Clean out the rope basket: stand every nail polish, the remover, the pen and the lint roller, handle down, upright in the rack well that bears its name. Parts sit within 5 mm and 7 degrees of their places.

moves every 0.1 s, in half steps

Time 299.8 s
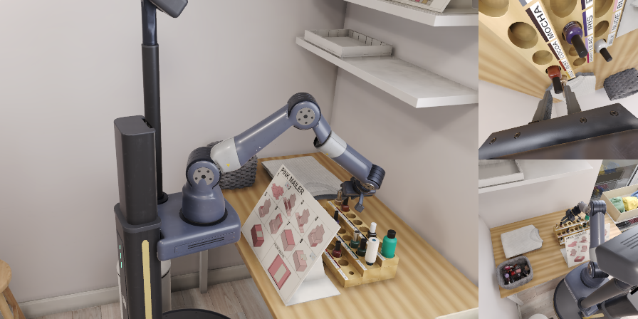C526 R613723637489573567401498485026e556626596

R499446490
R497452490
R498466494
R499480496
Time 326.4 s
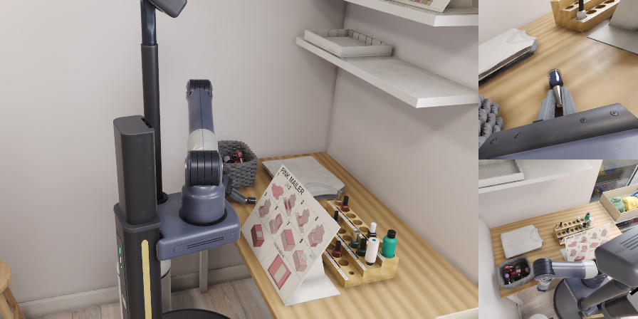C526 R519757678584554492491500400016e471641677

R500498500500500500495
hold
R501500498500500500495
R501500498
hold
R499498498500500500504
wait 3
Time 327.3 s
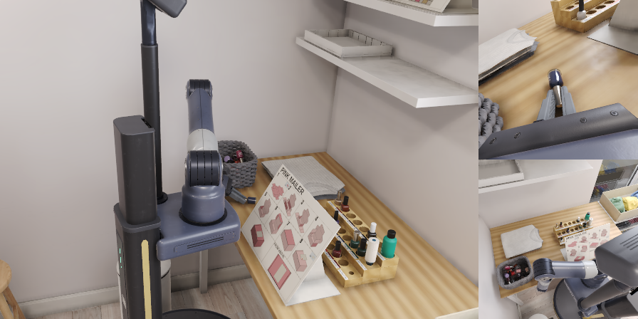C526 R519757678584554492491500400015e471641677

R502496499
R502492499
R499486498
R499478498
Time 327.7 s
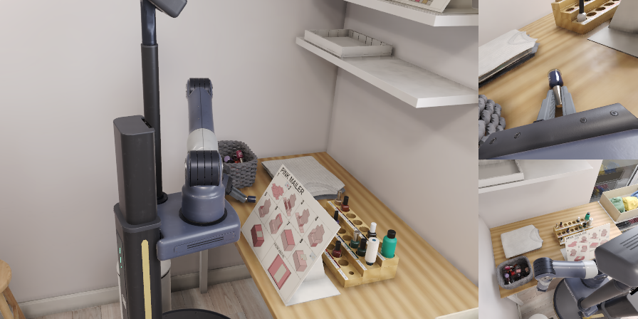C526 R519755678584554492491500400015e471639676

R499460498
R501444498
R506440498506506498500
R512446499510512497500
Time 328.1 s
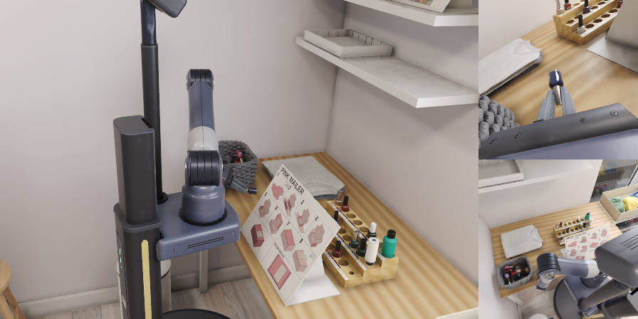C526 R520743678584554491488503401015e472630671

R520456498515518496500
R527468499521524494500
R531472499526526495500
R530472498526526495500
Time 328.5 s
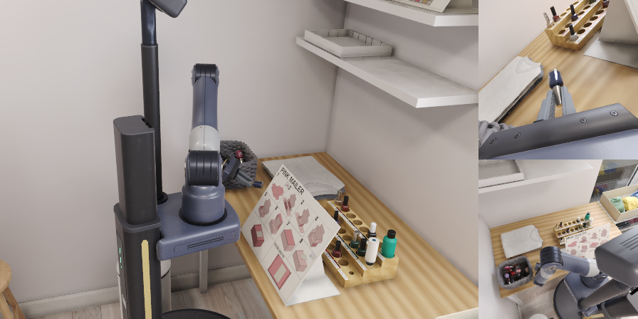C526 R526736678584553485471519406015e477623667

R530474496523526493500
R527474494523528493500
R529472492523528493500
R529474492523528493500
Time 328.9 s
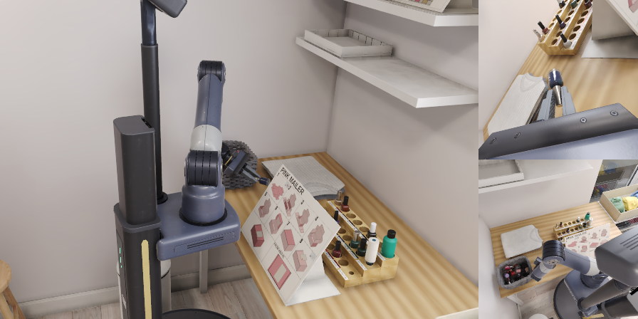C526 R532731677582552477454537419015e482620665

R529474492524528491500
R528472490524526491500
R528472490523526491500
R528472488523528491500
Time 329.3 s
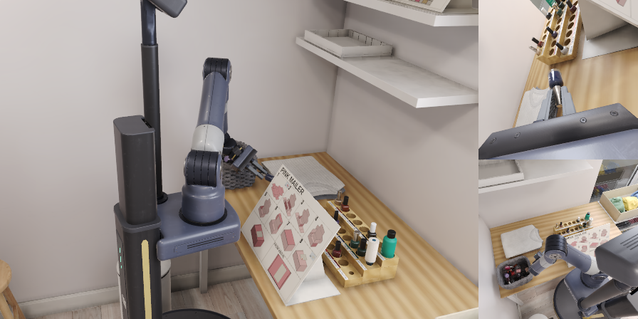C526 R538726676580552471443551436015e488616662

R528472488523528491500
R528472488523528491500
R527474484522528490500
R527472484522528490500
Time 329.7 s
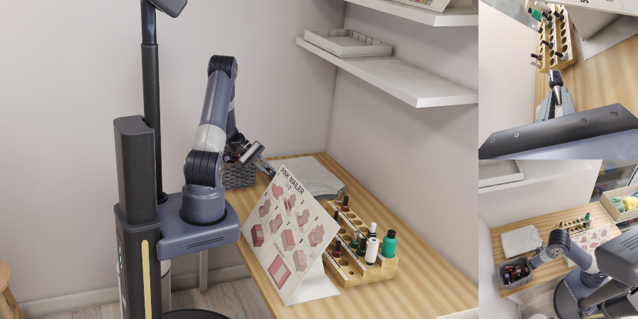C526 R544719673576553462435566462015e492613658

R527472484522528490500
R526472482522528490500
R526472480520528490500
R524472481520528490500
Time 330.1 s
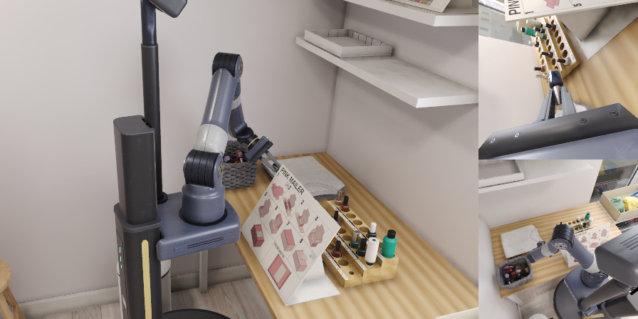C526 R550713669570554454435575488015e496610653

R524472481520528488500
R524472481520528488500
R523472479520528488500
R523472477519528486500
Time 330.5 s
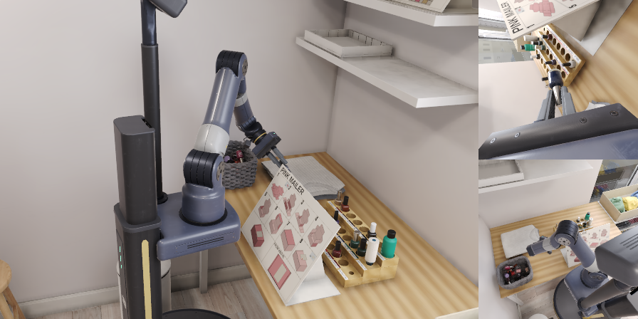C526 R555707665565556448442580513015e500607649

R523472477519528486500
R522472475520528488500
R521472473520530488500
R520474476519530486500
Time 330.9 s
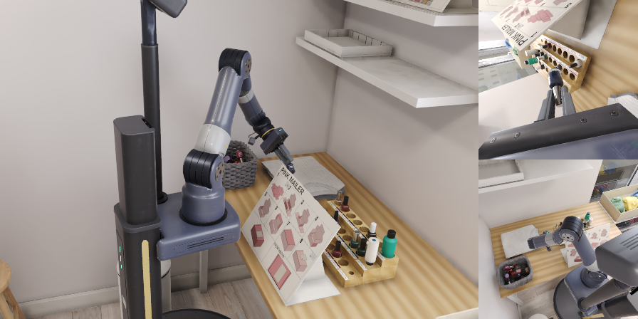C526 R560702660558558443455581537015e503604644

R520476476519530486500
R520478476517530487500
R518482476515528487500
R518482476517528487500
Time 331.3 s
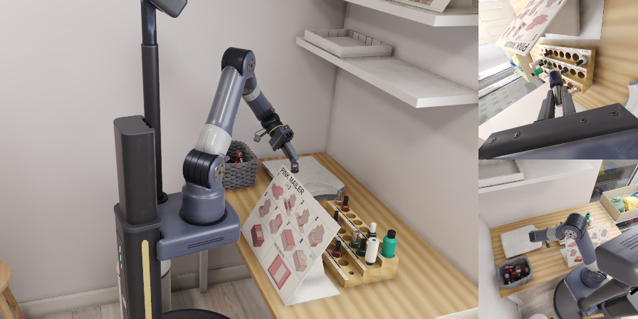C526 R564697655551560438474579556015e506602640

R518482476517530487500
R520486474515532487500
R520488474515530487500
R520488476515530485500
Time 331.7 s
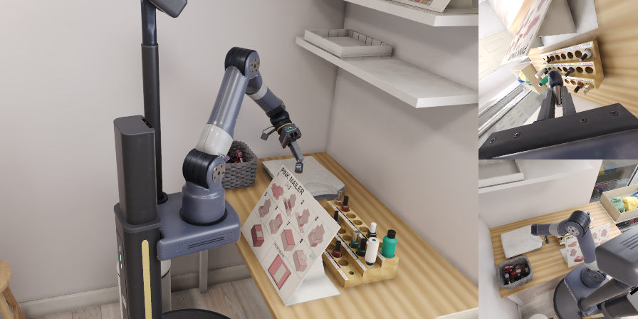C526 R569694650542564435497572569015e509601636

R518490476513530486500
R518492476513532488500
R520494476513532486500
R520496476513532486500
